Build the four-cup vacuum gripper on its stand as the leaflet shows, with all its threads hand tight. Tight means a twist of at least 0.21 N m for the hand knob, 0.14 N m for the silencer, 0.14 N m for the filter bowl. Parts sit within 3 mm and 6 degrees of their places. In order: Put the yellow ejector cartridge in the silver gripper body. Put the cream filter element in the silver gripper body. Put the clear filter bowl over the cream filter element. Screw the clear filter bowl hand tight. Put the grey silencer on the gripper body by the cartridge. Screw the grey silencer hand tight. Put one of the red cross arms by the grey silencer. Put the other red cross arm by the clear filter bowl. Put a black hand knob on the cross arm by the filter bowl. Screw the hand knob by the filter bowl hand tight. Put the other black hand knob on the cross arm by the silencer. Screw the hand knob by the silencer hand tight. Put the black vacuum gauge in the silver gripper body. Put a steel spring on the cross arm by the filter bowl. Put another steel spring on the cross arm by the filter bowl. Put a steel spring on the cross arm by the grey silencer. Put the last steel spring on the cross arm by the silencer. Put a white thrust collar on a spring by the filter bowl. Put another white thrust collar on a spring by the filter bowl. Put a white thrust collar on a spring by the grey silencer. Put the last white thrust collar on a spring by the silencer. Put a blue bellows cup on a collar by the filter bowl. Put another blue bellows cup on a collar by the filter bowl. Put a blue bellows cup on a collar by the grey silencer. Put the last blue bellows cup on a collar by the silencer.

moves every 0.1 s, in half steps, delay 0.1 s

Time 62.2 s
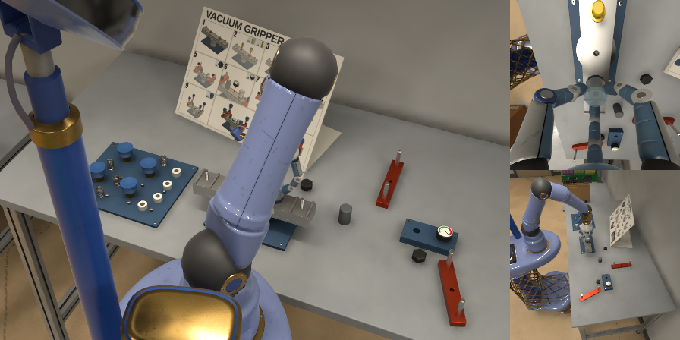C543 R515753508500600499581500558029t500477646i520512646m481510646e518636448

R500500500500582500500
R500498500499582498500
R500498500499582498500t500507497m511495495
R500498500502582499500
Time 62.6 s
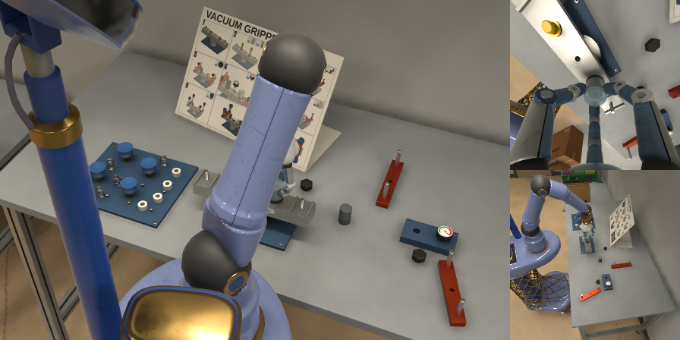C543 R515753508500600499600500501029t500477646i520512646m481510646e514635449

R500498500502582499500
R502498499500582500500
R502500499500582500500
R502500499499578498500
